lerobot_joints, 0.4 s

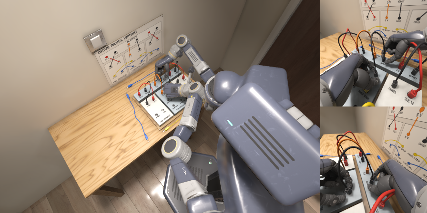R joints 93 45 -48 70 83 -98 -39, 358 -480 64, -5 53 -85, 98 17 5, 9, tips 15 30 124, 15 64 126, 6 43 74, -10 40 66, -21 39 60. L joints -66 65 -60 36 2 -74 127, 296 -427 64, 14 -52 -84, -98 -18 -6, 8, tips 15 -30 125, 15 -64 126, 7 -43 75, -10 -40 66, -22 -39 59. Torso joints 554. Base. Camera 209 147 957, 12 -44 -89, -98 -20 -3
{"right_j1.pos": 92.9, "right_j2.pos": 44.6, "right_j3.pos": -47.6, "right_j4.pos": 69.7, "right_j5.pos": 82.6, "right_j6.pos": -98.4, "right_j7.pos": -38.6, "right_grip.pos": 9, "right_thumb_x.pos": 15.0, "right_thumb_y.pos": 30.0, "right_thumb_z.pos": 124.4, "right_index_x.pos": 15.0, "right_index_y.pos": 63.8, "right_index_z.pos": 125.7, "right_middle_x.pos": 6.2, "right_middle_y.pos": 43.4, "right_middle_z.pos": 74.0, "right_ring_x.pos": -9.9, "right_ring_y.pos": 40.2, "right_ring_z.pos": 65.8, "right_little_x.pos": -21.4, "right_little_y.pos": 39.2, "right_little_z.pos": 59.7, "left_j1.pos": -66.4, "left_j2.pos": 64.7, "left_j3.pos": -60.0, "left_j4.pos": 35.7, "left_j5.pos": 1.6, "left_j6.pos": -73.8, "left_j7.pos": 127.2, "left_grip.pos": 9, "left_thumb_x.pos": 14.9, "left_thumb_y.pos": -30.3, "left_thumb_z.pos": 124.6, "left_index_x.pos": 15.3, "left_index_y.pos": -64.1, "left_index_z.pos": 125.7, "left_middle_x.pos": 6.6, "left_middle_y.pos": -43.3, "left_middle_z.pos": 74.6, "left_ring_x.pos": -10.2, "left_ring_y.pos": -40.1, "left_ring_z.pos": 66.3, "left_little_x.pos": -21.6, "left_little_y.pos": -39.1, "left_little_z.pos": 59.4, "t1.pos": 553.6, "forward.pos": 0.0, "left.pos": 0.0, "turn_left.pos": 0.0}

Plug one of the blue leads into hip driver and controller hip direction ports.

{"right_j1.pos": 92.1, "right_j2.pos": 49.7, "right_j3.pos": -46.8, "right_j4.pos": 68.3, "right_j5.pos": 86.1, "right_j6.pos": -100.1, "right_j7.pos": -36.2, "right_grip.pos": 11, "right_thumb_x.pos": 15.0, "right_thumb_y.pos": 28.7, "right_thumb_z.pos": 124.4, "right_index_x.pos": 15.1, "right_index_y.pos": 64.9, "right_index_z.pos": 125.6, "right_middle_x.pos": 6.1, "right_middle_y.pos": 43.4, "right_middle_z.pos": 74.2, "right_ring_x.pos": -9.9, "right_ring_y.pos": 40.3, "right_ring_z.pos": 65.9, "right_little_x.pos": -21.3, "right_little_y.pos": 39.3, "right_little_z.pos": 59.5, "left_j1.pos": -63.1, "left_j2.pos": 64.0, "left_j3.pos": -60.1, "left_j4.pos": 43.8, "left_j5.pos": 1.5, "left_j6.pos": -78.8, "left_j7.pos": 125.6, "left_grip.pos": 10, "left_thumb_x.pos": 14.8, "left_thumb_y.pos": -30.0, "left_thumb_z.pos": 124.8, "left_index_x.pos": 14.8, "left_index_y.pos": -64.3, "left_index_z.pos": 125.6, "left_middle_x.pos": 6.6, "left_middle_y.pos": -43.4, "left_middle_z.pos": 74.8, "left_ring_x.pos": -10.2, "left_ring_y.pos": -40.1, "left_ring_z.pos": 66.6, "left_little_x.pos": -21.1, "left_little_y.pos": -39.3, "left_little_z.pos": 58.9, "t1.pos": 552.5, "forward.pos": 0.1, "left.pos": 0.0, "turn_left.pos": 0.0}
